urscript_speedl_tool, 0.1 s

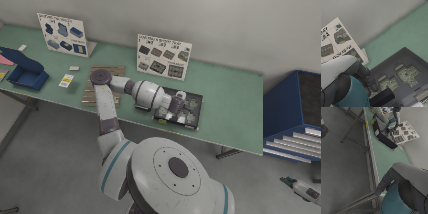R 722 994 -54, 16 98 15, -69 0 73, 43, tips 22 14 154, 21 101 155, 8 55 93. L 125 1013 477, -1 100 3, -27 2 -96, 36, tips 21 -30 153, 30 -86 155, 6 -86 154. Base. Camera 1112, -1 91 41, 100 1 0

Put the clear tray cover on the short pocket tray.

speedl(in_tool([0.000, 0.000, 0.000, 0.00, 0.00, 0.00]), a=5) # right
rq_move(163) # right
set_thumb([0.000, 0.000, 0.000]) # right
set_index([0.000, 0.000, 0.000]) # right
set_middle([0.000, 0.000, 0.000]) # right
speedl(in_tool([0.002, 0.013, -0.111, 0.00, 0.00, 0.00]), a=5) # left
rq_move(178) # left
set_thumb([0.000, 0.000, 0.000]) # left
set_index([0.000, 0.000, 0.000]) # left
set_middle([0.000, 0.000, 0.000]) # left
set_base([0.000, 0.000, 0.00])
